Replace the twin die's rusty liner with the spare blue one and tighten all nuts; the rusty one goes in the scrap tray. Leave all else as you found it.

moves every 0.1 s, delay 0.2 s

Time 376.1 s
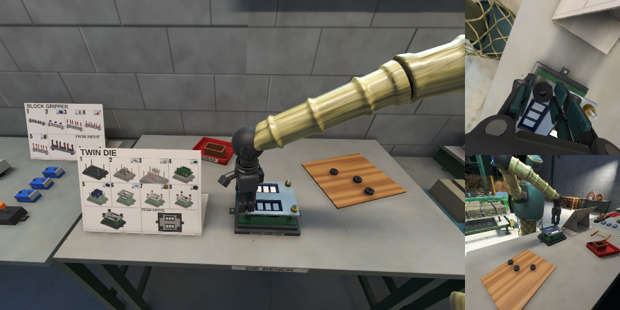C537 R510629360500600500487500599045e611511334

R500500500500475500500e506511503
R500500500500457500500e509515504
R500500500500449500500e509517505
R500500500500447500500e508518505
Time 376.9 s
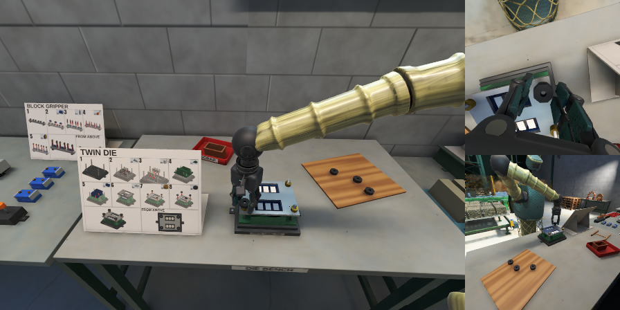C537 R510629360500600500405500530045e617522336

R499500500500447500500
R500500500500447500500e505513503
R500500499500447500500e506514503
R500500500500447500500e504514503
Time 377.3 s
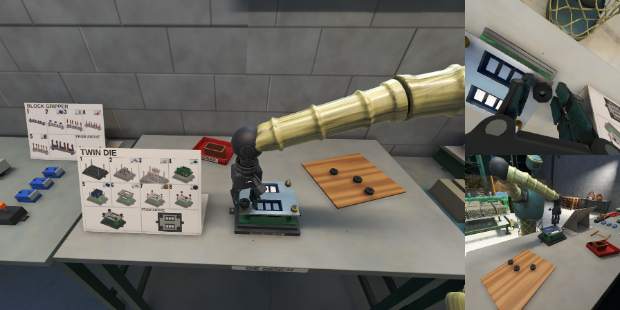C537 R510629360500600500412500453045e620528337

R500500500500447500500
R499500500500447500500e504512502
R499499500500447500500
R500501500500448500500e505511502
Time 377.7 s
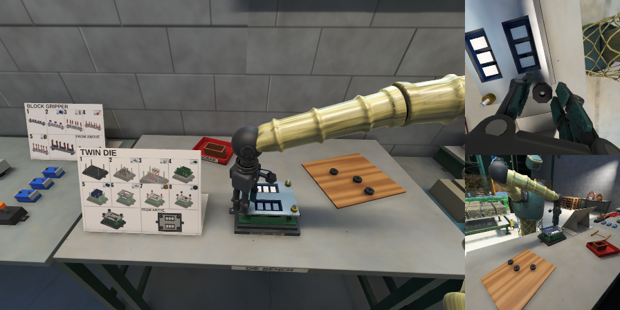C537 R510628360500600500472500404045e622532338

R500500500500447500500e505511502
R500500499500447500500e504511502
R499500499500447500500e503510502
R499500500500449500500
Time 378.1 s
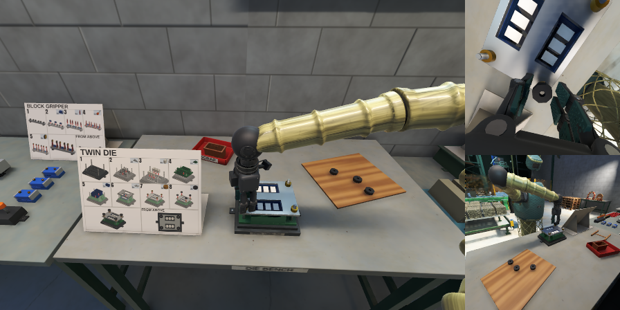C537 R510629360500600500548500412045e624537339

R500500500500449500500e503509501
R500500500500450500500
R500500500500451500500e503510501
R499500500500460500500
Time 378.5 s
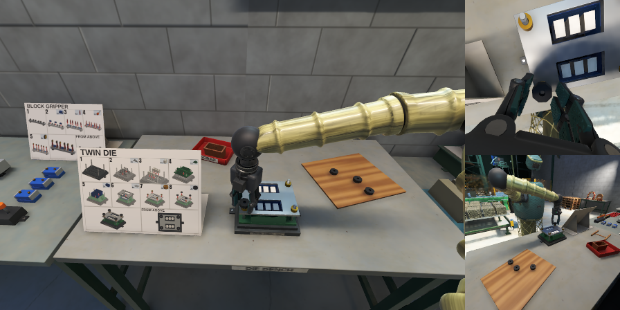C537 R510629360500600500595500470045e624541340

R499500500500473500475
R499500500500486500500
R500500499500495500500
hold
